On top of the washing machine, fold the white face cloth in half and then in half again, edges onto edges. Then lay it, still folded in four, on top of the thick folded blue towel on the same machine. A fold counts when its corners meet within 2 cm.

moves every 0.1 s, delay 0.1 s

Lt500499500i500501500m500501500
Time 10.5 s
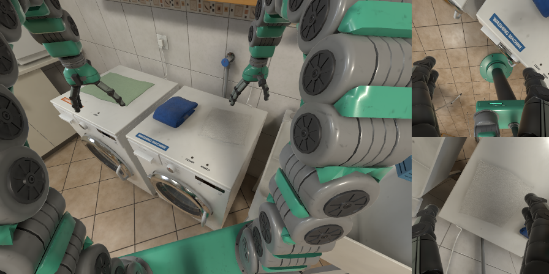C549 R542602391500600500401500485126t500425646i512574647m488574647e544511331 L402592369500600500599500515126t500575645i512426647m488426647e420510311

R500501500500502500500t500506500i500494500m500494500 L503501502500502500500t500494500i500506500m500506500
R501503501500505501500t500512500i500489500m500489500 L509504504501505500500t500488500i500512500m500512500
R501505502501509501500t500511500i500489500m500489500 L516507508501509501500t500488500i500512500m500512500
R502507502501513501500t500509499i500490499m500490499 L521510510501513501500t500490500i500511500m500511500
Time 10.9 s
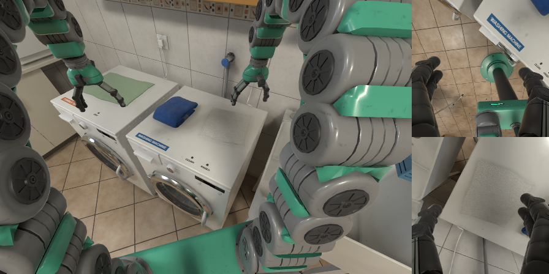C549 R542603391499600500400499490114t500434646i512565647m488565647e544511332 L404593371500600501600500510114t500566646i512435647m488435647e421510311

R503509503501516501500t500507500i500489500m500489500 L527513512501516501500t500493500i500511500m500511500
R503510503501518502500t500506500i500489500m500489500 L531514513502518501500t500495500i500511500m500511500
R503510503502519502500t500506500i500488500m500488500 L533515515502519502500t500495500i500511500m500511500
R503510503502519502500t500506500i500489500m500489500 L532515516503519502500t500494500i500511500m500511500
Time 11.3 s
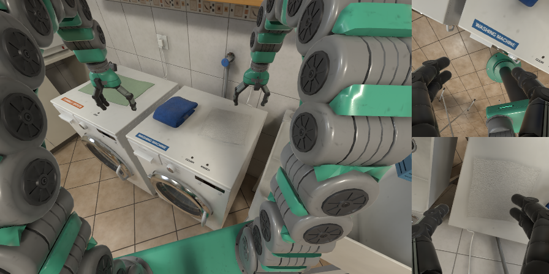C549 R543607392498600502401497514093t500443646i512552647m488552647e544512333 L416599376498600502599502486091t500557646i512448647m488448647e428512314

R502511504502519502500t500507500i500496500m500496500 L532514515502519501500t500493500i500504500m500504500
R502511503501519502500t500508500i500495500m500495500 L532514515502519501500t500492500i500505500m500505500
R503511502501519502500t500509500 L533514516503519501500t500491500
R502511502502519502500t500501500i500496500m500496500 L533514516503519501500t500499500i500504500m500504500
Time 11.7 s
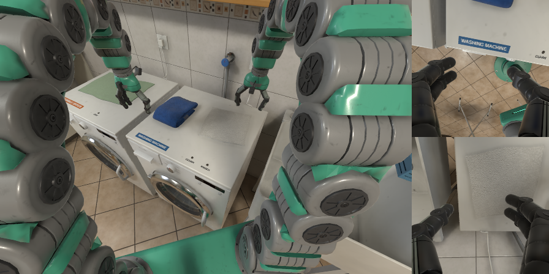C549 R544611394496600505409494541076t500451646i512544647m488544647e545514333 L430605383497600506591505459076t500549646i512456647m488456647e437516318

R503511503502519502500t500513499i500486499m500486499 L532515515502519501500t500487499i500514499m500514499
R503510503502519502500t500501500i500499500m500499500 L532515515502519501500t500499500i500501500m500501500
R502511503501519502500t500499500i500501500m500501500 L533515515502519501500t500501500
R502511503501519502500t500498500i500506500m500506500 L533514515503519501500t500502500i500494500m500494500
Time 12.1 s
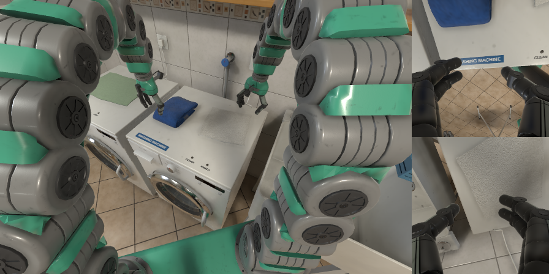C549 R545616395495599509424490565062t500458646i512537647m488537647e544516334 L443611389497600509576508435061t500542646i512463647m488463647e445520323

R502511503502519502500 L533514515503520501500
R502511502502519502500 L532514515502519501500
R502511502501519502500 L532514516502519501500
R503511504501519502500 L532514516503519501500
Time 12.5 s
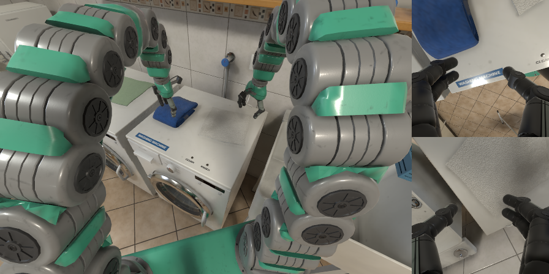C549 R546621396495599512446487583068t500457646i512542646m488541646e543518335 L457617396498599512554511417067t500543646i512459647m488459647e453524328

R503511504502519502500 L532515515503519501500
R502511503502519502500 L532515515502519501500
R502510502502519502500 L533514515502519501500
R502511502501519502500 L532514515502519501500
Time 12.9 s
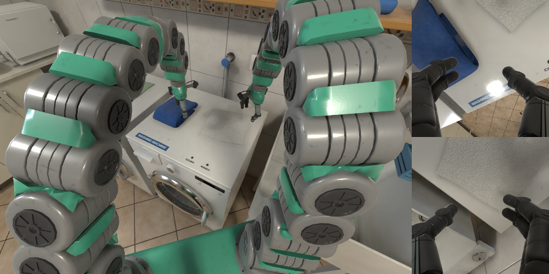C549 R547626398496599515471484594068t500457646i512542646m488542646e541521336 L471623403500599515529515405067t500543646i512458647m488458647e460530333

R502511502501519502500e489508503 L532515515502519501500
R502512502501519502500 L532514515503520501500
R502511502502519501500 L532513515503520501500
R502511503502520502500 L532515515502519501500
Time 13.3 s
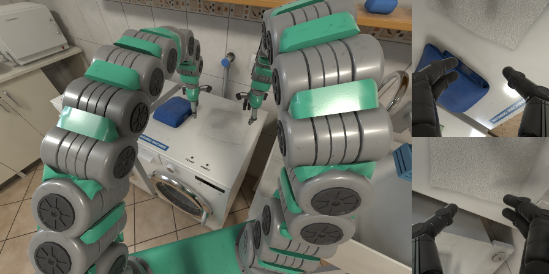C549 R548631399498598518499482598068t500457646i512542646m488542646e537524337 L485629409503598518500518402067t500543646i512458647m488458647e468537339

R502510503502519502500 L531515514502518501500
R502509503501516502500 L528511514503517500500
R501508502501513501500 L523509511502514500500
R501506501501510501500 L517509508501510501500
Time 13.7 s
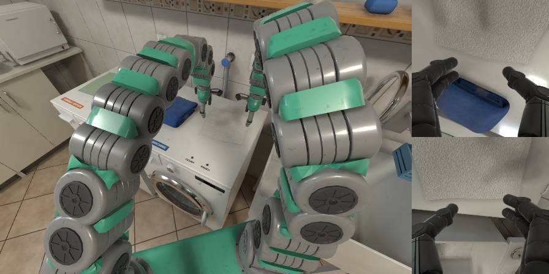C549 R549635400500598520525480595068t500457646i512542646m488542646e534527339 L498634415506598519475520405067t500543646i512458647m488458647e474544345

R500503501500506500500 L510505505501506500500
R500501501500503500500
hold
hold
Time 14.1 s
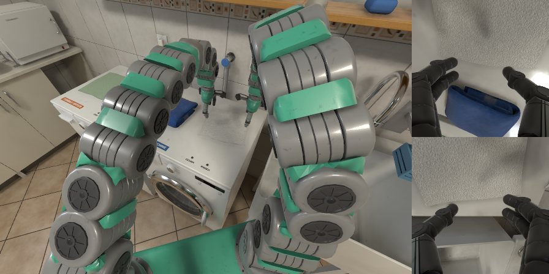C549 R549636401501598521533480592068t500457646i512542646m488542646e532528340 L502636417507598519468521408067t500543646i512458647m488458647e477547347

R500502500499499500500 L501501500
R500510503496499500500 L502510503496500502500
R501520507492499501500 L503520506492499503500
R501528508489499501500 L503529507490499503500
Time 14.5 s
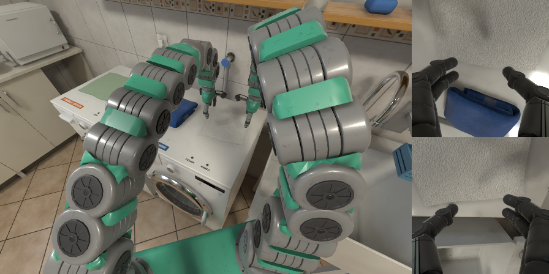C549 R549639402501599517532484593068t500457646i512542646m488542646e532530342 L502638418506599516468517407067t500543646i512458647m488458647e477549348

R502530507489499501500 L503530505490499504500
R501524504491499501500 L502526503491499503500
R501518502493500501500 L501518502494499502500
R500509500 L500510501497500501500
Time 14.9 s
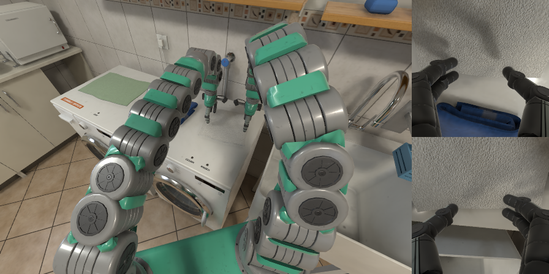C549 R550650404500600502531498595068t500457646i512542646m488542646e534539355 L503649419501600502469502405067t500543646i512458647m488458647e480564360

R500504500499500500500
L500500500
R500500500
R500500500 L500501500
R500503500 L500504500
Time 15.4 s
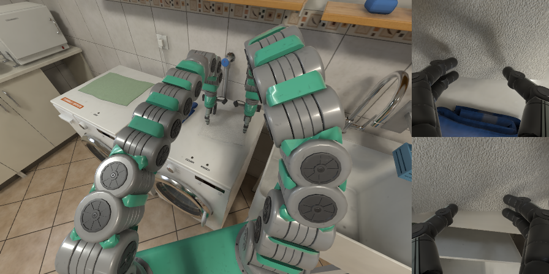C549 R550651404500600500531500595068t500457646i512542646m488542646e535541357 L503651419500600500469500405067t500543646i512458647m488458647e480568362

R500507500 L500506500499500500500
R500508500 L500505500
R500508500 L500505500
R500507500 L500505500
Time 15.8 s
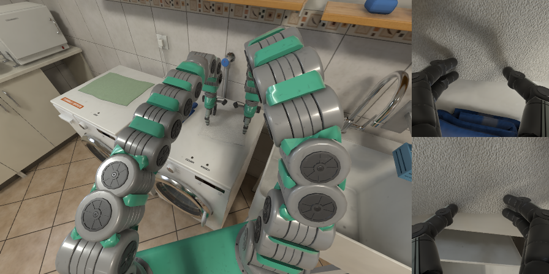C549 R550654404500600500531500595068t500457646i512542646m488542646e535542358 L503653419500600500469500405067t500543646i512458647m488458647e480569362

R500507500 L500506500
L500505500
R500505500
R500504500i500501501m500501501 Li500499500m500499500
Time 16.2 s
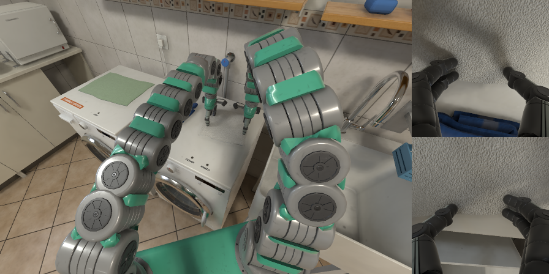C549 R550654404500600500531500595068t500456645i512541646m488541646e535543358 L503654419500600500469500405067t500543646i512459646m488459646e480570363

Rt500503500i500497501m500497501 Lt500497499i500503500m500503500
R500503500t500505500i500495501m500495501 Lt500495500i500505500m500505500
Rm500495500
Rt500505500i500495500m500495500 Lt500495500i500505500m500505500
R500504499t500505500i500495500m500495500 Lt500495500i500505500m500505500
Rt500505500i500495500m500495500 Lt500495500i500505500m500505500
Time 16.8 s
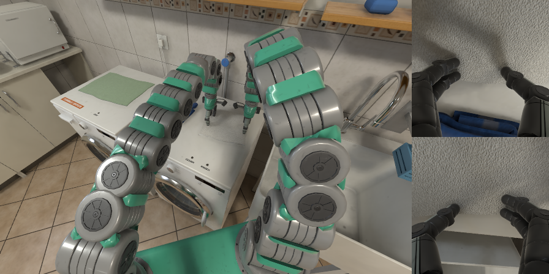C549 R550654404500600501531499595061t500460645i512539646m488538647e535542358 L503654419500600500469500405060t500539645i512462646m488462646e480570362

Rt500505500i500495500m500495500 Lt500495500i500505500
Rt500505500i500495500m500495500 Lt500495500i500505500m500505500
R501503500t500505500i500495500m500495500 Lt500495500i500505500
Rt500505500i500495500m500495500 Lt500495500i500505500m500504500
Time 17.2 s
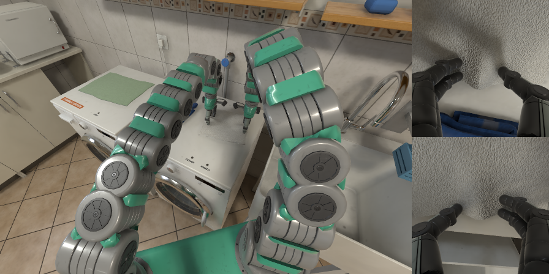C549 R550654404500600500531500595053t500465645i512535646m488534647e535542358 L503654419500600500469500405051t500535645i512466646m488466646e480570362

Rt500505500i500495500m500495500 Lt500495500m500504500
R500504499t500505500i500495500m500495500 Lt500495500i500505500m500504501
Rt500505500m500495500 Lt500495500m500504501
R500503499t500505500i500496500m500495500 Lt500495500i500504500m500504500
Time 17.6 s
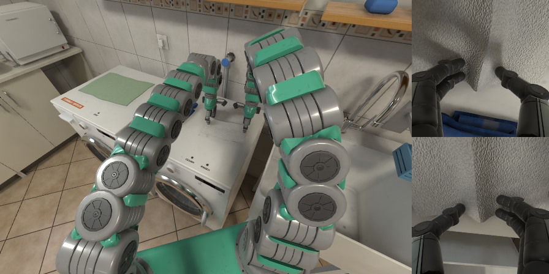C549 R550654404500600500531500595045t500469645i512531646m488530647e535543359 L503654419500600500469500405043t500530646i512470646m488470646e480570363

Rt500505500i500496500m500495500 Lt500495500i500504500m500505500
Rt500505500i500496501m500495500 Lt500495500i500504500m500505500
Rt500505500i500496501m500495500 Lt500495500i500504500
Rt500505500i500496500m500495500 Lt500495500i500504500m500504500
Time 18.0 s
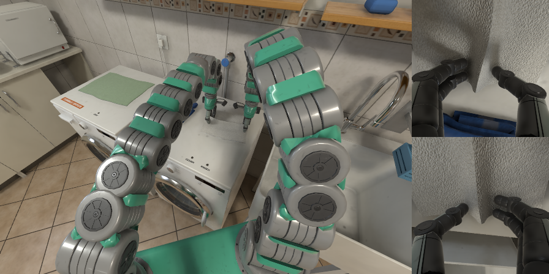C549 R550654404500600500531500595036t500474645i512528646m488526646e535542358 L503654419500600500469500405034t500525646i512474646m488474646e480570362

Rt500505500i500495500m500495500 Lt500495500i500504500m500504500
Rt500505500i500495500m500495500 Lt500495500i500504500m500504500
Rt500505500m500495500 Lt500495500i500504500m500504500
Rt500505500i500496500m500495500 Lt500495500i500504500m500504500
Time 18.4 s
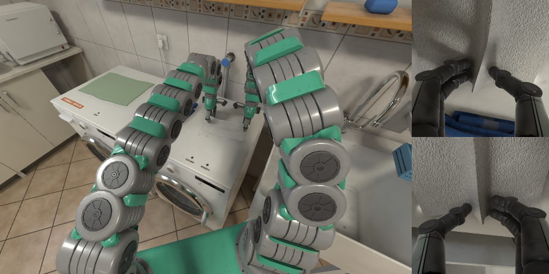C549 R550654404500600500531500595026t500479645i512523646m488521646e535542358 L503654419500600500469500405025t500520645i512478646m488478646e480570363

Rt500505500i500496500m500495500 Lt500495500i500504500m500504500
Rt500504500i500496500m500495500 Lt500495500i500504500m500504500
Rt500504500i500496500m500495500 Lt500495500i500504500
R501504500t500504500m500495500 Lt500495500m500504500
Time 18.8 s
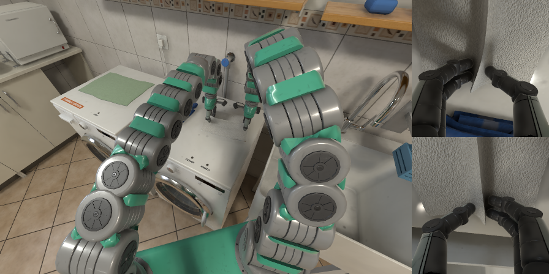C549 R550654404500600500531500595016t500484645i512519646m488516646e535542358 L503654419500600500469500405015t500514645i512482646m488482646e480570363

Rt500504500i500497501m500495500 Lt500495500i500504500
R500503500t500504500i500497501m500495500 Lt500495500m500503501
Rt500504500i500496501m500495500 Lt500495500i500504501m500503501
Rt500505500i500495500m500494500 Lt500500499i500504500m500504500
Rt500501500i500495500m500494500 Lt500501500i500505500m500505500
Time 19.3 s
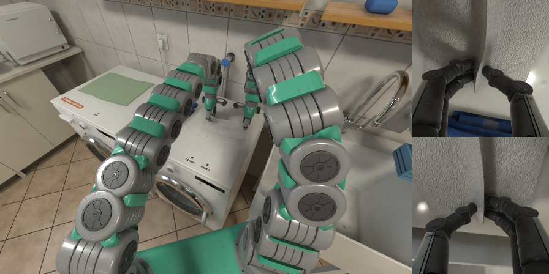C549 R550654404500600500531500595009t500488646i512515647m488512647e535543359 L503654419500600500469500405008t500510646i512484647m488485647e480570363

Ri500494499m500493499 L499503499i500507500m500506500
Rt500500499i500494500m500498499 L499503499
R500503499i500494500 L500504499i500507499m500506499
Rt500503499i500498499m500497499 Li500503498m500507499
Rt500515494i500489495m500487495
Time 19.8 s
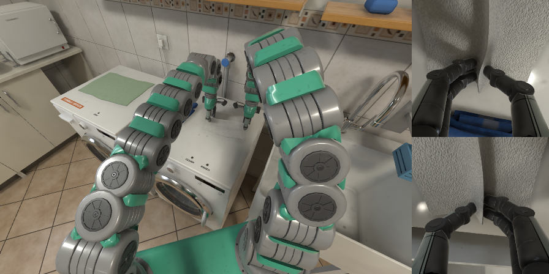C549 R550654404500600500531500595008t500486646i512512648m488510647e535542358 L503654419500600500469500405007t500512646i512487648m488489647e480569362

R500504499t500527486i500481490m500478490 Lt500498499i500502499m500506499
Rt500534478i500474486m500472484 Lt500497499m500502499
Rm500473485 Lt500485493i500510496m500511495
Rt500531479 Lt500474485i500519490m500520489
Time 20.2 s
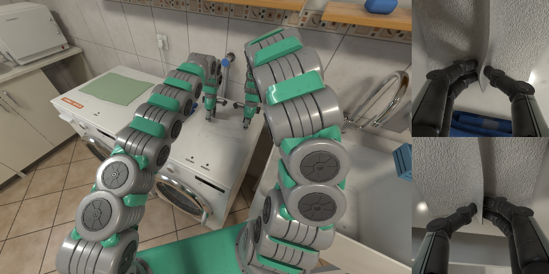C549 R550654404500600500531500595002t500490645i512509645m488507646e535543359 L503654419500600500469500405005t500512646i512489647m488491647e480570362

Rt500531480i500477488 Lt500467478i500526486m500527485
Lt500468479i500524487m500526486
Lm500525486
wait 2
R501498500 L499498500
R502492499 L498492500501500500500
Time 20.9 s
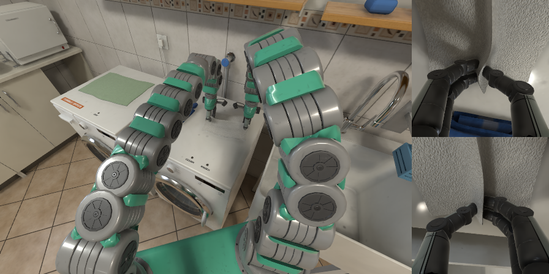C549 R550654404500600500531500595001t500490645i512509645m488507646e535543359 L503654419500600500469500405000t500509645i512492645m488493646e480570362

R501485499503500499500 L498485499503500499500
R501479499506501498500 L499478500506500498500
R505474500508502496500 L504473503509502496500
R510471502510503493500 L510470506512503494500
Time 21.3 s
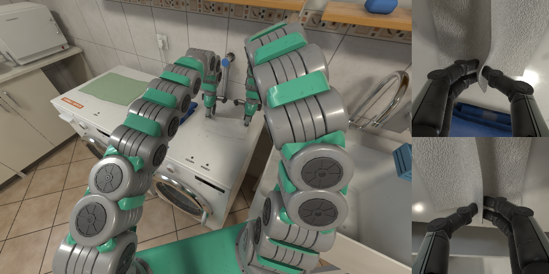C549 R550647404502600506532494595001t500490645i512509645m488507646e534538354 L504647419502600506468506405000t500509644i512492645m488493646e479563359

R515470503509505491500 L516470510513505492500t500470480
R519471505508508490500 L521470514514507491500
R523474507507509489500 L526475518513509490500
R525479507505510488500 L529478520512510489500
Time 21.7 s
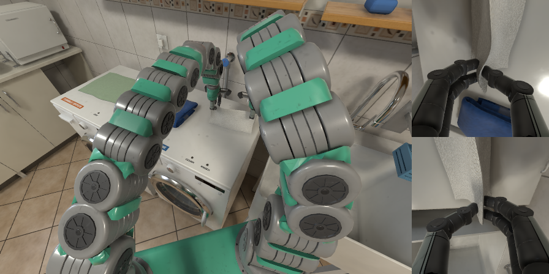C549 R557635406515597518538477590001t500490644i512509645m488508646e528532345 L512635424515596523463527411000t500508644i512491645m488494646e478553352

R526485508502511489500 L530483521510510489500
R527490508501511490500 L531488522509510489500
R527497508499511490500 L531494521507511490500
R526500509498511491500 L531498521505511491500
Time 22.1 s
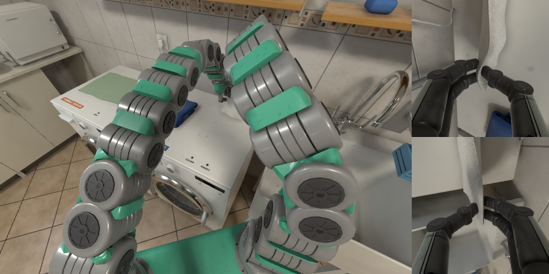C549 R568629409532593517547468582001t500490644i512509645m488508646e522535345 L526629433533589531456544422000t500508644i512491646m488494646e478554353

R522502507497510493500 L527500519504510492500
R518502505498508494500 L521500515504508493500
R511502503499505496500 L512501510503505495500
R505501500
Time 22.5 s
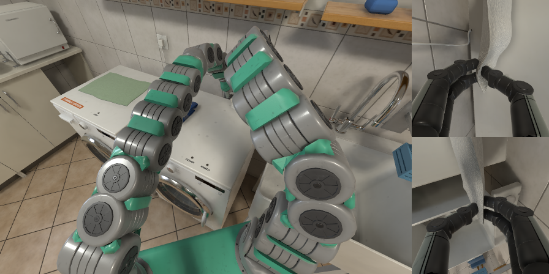C549 R577629412543590510554466577001t500491644i512509645m488508646e523542351 L537629439546584529450551430000t500508644i512491646m488494646e479564360

hold
hold
hold
hold
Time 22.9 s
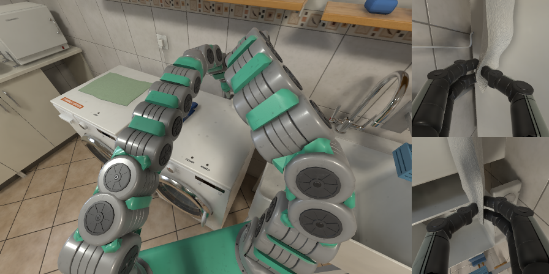C549 R577629412544589509554465577001t500491644i512509645m488508646e523543352 L537630440547583529451553431000t500508644i512491646m488494646e479565361

hold
hold
hold
hold
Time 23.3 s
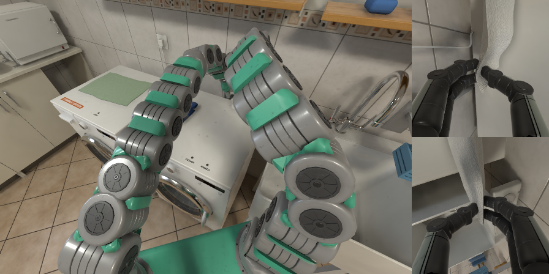C549 R577629412544589509554465577001t500491644i512509645m488508646e523543352 L537630440547583529451553431000t500508644i512491646m488494646e479565361

hold
hold
hold
hold
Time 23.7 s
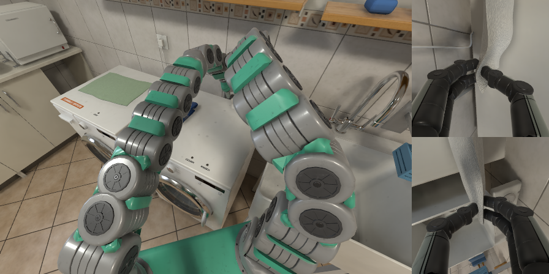C549 R577629412544589509554465577001t500491644i512509645m488508646e523543352 L537630440547583529451553431000t500508644i512491646m488493646e479565361

hold
hold
hold
hold
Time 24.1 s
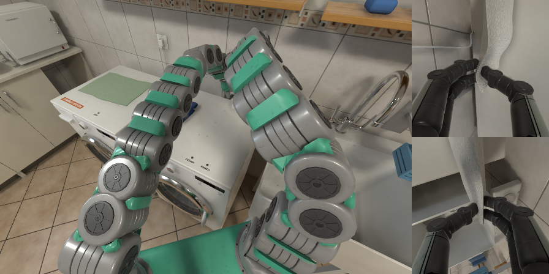C549 R577629412544589509554465577001t500491644i512509645m488508646e523543352 L537630440547583530451553431000t500508644i512491646m488493646e479565361

hold
hold
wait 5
R498497497501501499500 L497493500502499499500
R496495494502501498500 L494490498503499499500
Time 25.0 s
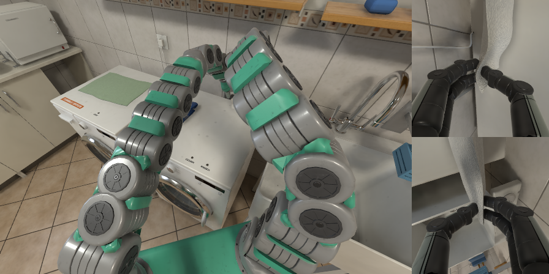C549 R577629412544589509554465576001t500491644i512509645m488508646e523543352 L537630440547583530451553431000t500508644i512491646m488493646e479565361

R492498489504500497500 L490493491504499498500
R489504483505500496500 L487502485504500498500
R486510479507500495500 L484508481504500497500
R485513477507501494500 L483513480504500497500
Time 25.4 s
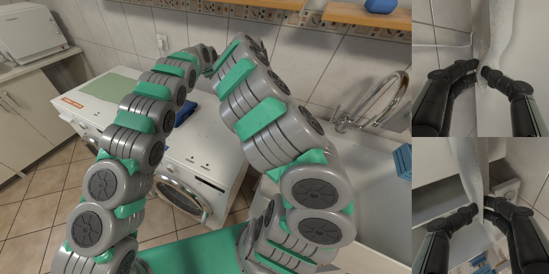C549 R573629407548586515553458574000t500491644i512509645m488508646e515543346 L534628435550579535453559434000t500508644i512491646m488493646e476557355

R485515478508501493500e466513475 L483516480505499497500
R486518479507500494500e470512477 L484518480505500498500
R486518478507500494500e471516477 L484517480504500498500
R487515479507501494500e470519476 L484514481504500498500
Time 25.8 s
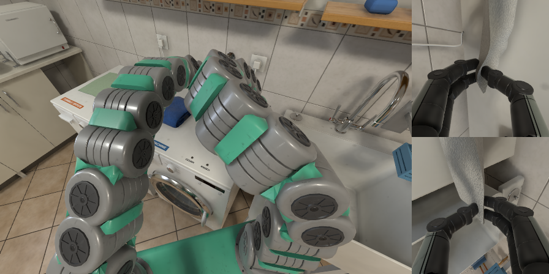C549 R567636398555580525549445568000t500491644i512509645m488508646e501548335 L528635427554574540456566439000t500508644i512491646m488493646e470552348

R486515480507501494500e470520477 L484515482505499498500
R487517481508501494500e471523478 L485516482505500497500
R488519481508501494500e471527479 L486517483504500497500
R488519483507500494500e472530480 L487519485504500498500
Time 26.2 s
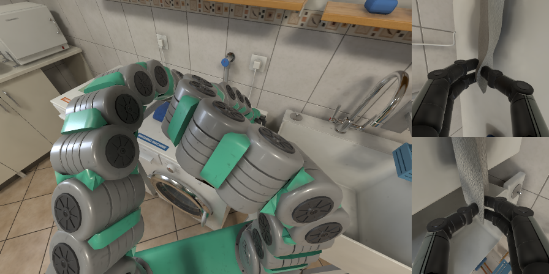C549 R562642390561571534544433560000t500491644i512509645m488508646e489556325 L522641419558568545460572443000t500508644i512491646m488493646e459554344

R491518485506501494500e475530483 L489518487504500498500
R492517487505501495500e478528486 L491517488504500498500
R494514490504501497500e484522490 L493513493503499498500
R495511494502500498500e490515494 L494509496
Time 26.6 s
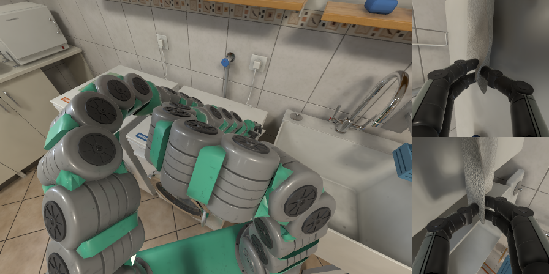C549 R558649385566563541538425554000t500491644i512509645m488508646e479568318 L518649413560563549462576447000t500508644i512491646m488493646e446564342

R498507496501501499500 L496505498501500500500
R500504498
L498501501
hold
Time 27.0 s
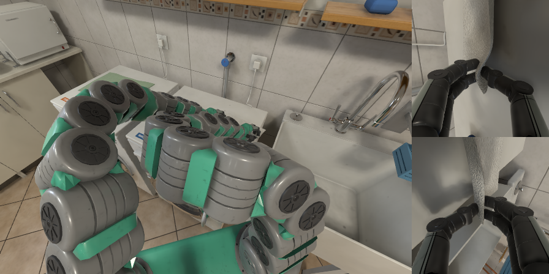C549 R557651384567561542537423552000t500491644i512509645m488508646e476572315 L518651412560562550463577448000t500508644i512491646m488493646e443567341

hold
Rt500529481 Lt500472481
Rt500520488i500485493m500483491 Lt500480488i500516492m500516491
Rt500502497i500500498m500500497 Lt500499498i500500498m500499498
Rt500489501i500511501m500512500 Lt500513502i500489501m500488501
Rt500487501i500512501m500513500 Lt500515502i500488501m500486501
Rt500487502i500512502m500513501 Lt500515502i500488501m500487501
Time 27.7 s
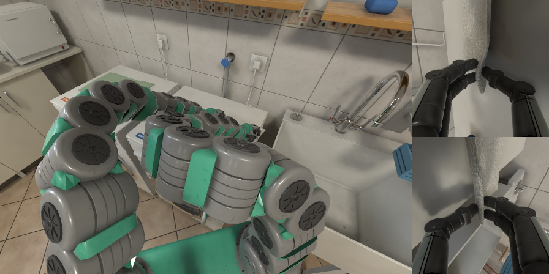C549 R557651384567561541538423552007t500488643i512512645m488512646e476572316 L517651412560562550463577448005t500511644i512488646m488489646e443568341

Rt500494501i500505501m500506501 Lt500506500i500495500m500494500
Rm500501500 Lt500501500i500499500m500499500
R500500500499500501500t500501500i500499500m500499500 Lt500498500
R499500499497499504500 L499500498
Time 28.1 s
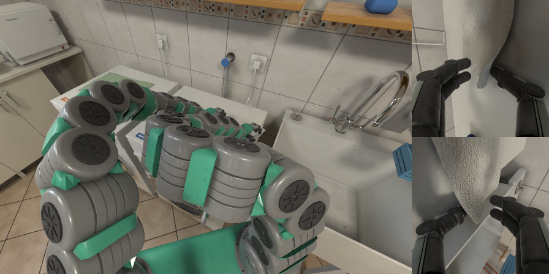C549 R557651383568561541538423552028t500477645i512522647m488522647e476572316 L517651412560562550463577448028t500524645i512478646m488478647e442568341

R497500499495497508500 L498499497499500500500
R495501498494497510500 L497499496499500501500
R496501498493497511500 L497500496498500501500
R496500499493497511500 L498499495498500501500
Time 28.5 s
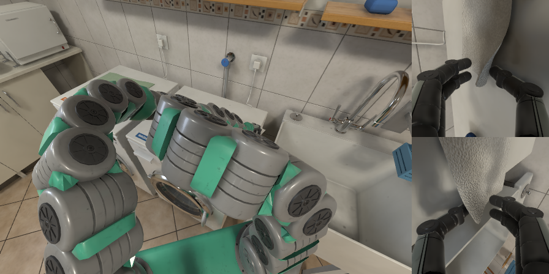C549 R556651383560570539543431558027t500477645i512521647m488521647e482562319 L516650411560563549463577448026t500522645i512479647m488479647e442566340

R496500499494497510500 L497498495497500502500
R496501499494497510500 L496498495497500502500
R496501498493497511500 L496498495497500502500
R496501498493497511500 L496496495496500503500
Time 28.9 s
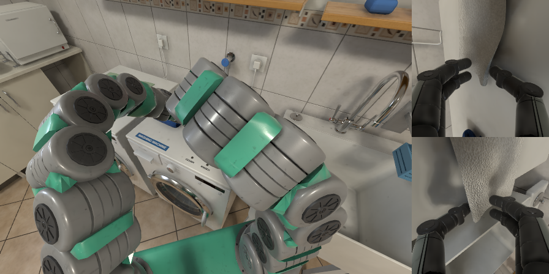C549 R554652382547581534550444566027t500478645i512521647m488521647e496548325 L515650409558566547461574445026t500522645i512479647m488479647e443562340

R496501497494497511500 L497494495494501504500
R496502497494497511500 L497493495494501504500
R496502497493497510500 L496493495494500504500t500503500i500497500m500497500
R496501497493497510500 L493488493496502503500t500509500i500492500m500492500
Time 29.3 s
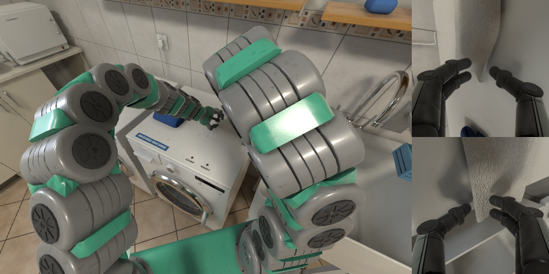C549 R552652381533590527555458573027t500478645i512521647m488521647e512538329 L513648407555572542457568440026t500522645i512479647m488479647e449554340

R496501497493498511500 L491482492499504502500t500514500i500487500m500487500
R496501496493498511500 L489479492500504501500t500517500i500483500m500483500
R496501496494497510500 L488477491500505500500t500513500i500486500m500486500
R495501493496498506500 L479474487501509500500t500508500
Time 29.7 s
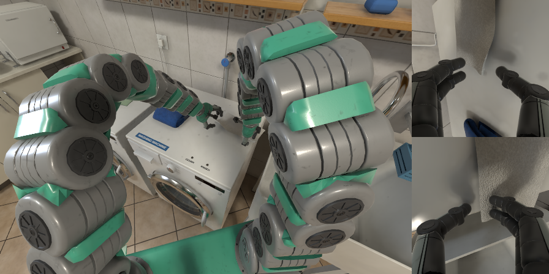C549 R550653379518597519557474578027t500478645i512521647m488521647e528533333 L510642403554575539453565440050t500535646i512467647m488467647e449547336

R494499490 L469471483502512501500
R494491492500500501500 L462472480502514501500
R497483495t500497500i500503500m500503500 L460476478501515501500
R499482498501495500500t500491500i500509500m500509500 L458479478501514501500
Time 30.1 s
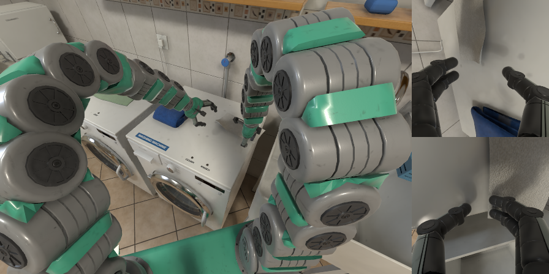C549 R547651376512598516557480580027t500478645i512521647m488521647e532530331 L498630396559574532444566450066t500543646i512459647m488459647e436539329

R501484501502490499500t500486500i500514500m500514500 L456482479501514501500
R503487503502486499500t500483500i500517500m500517500 L456485478501515501500
R505489505503483499500t500482500i500518500m500518500 L455486478501515501500
R507491506503482499500t500482500i500519500m500519500 L455487478502514501500
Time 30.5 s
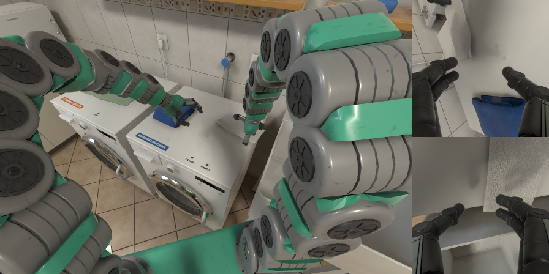C549 R548644376510597520546478586052t500465645i512533647m488534647e536526325 L480623387563575522434566464067t500543646i512458647m488459647e419534322

R507492506503482499500t500487500i500514500 L454488478502515501500
R508493506503482499500 L454490478501515501500
R508493507504482498500 L454491478501515501500e473496491
R509494508504482499500 L454492478501515501500
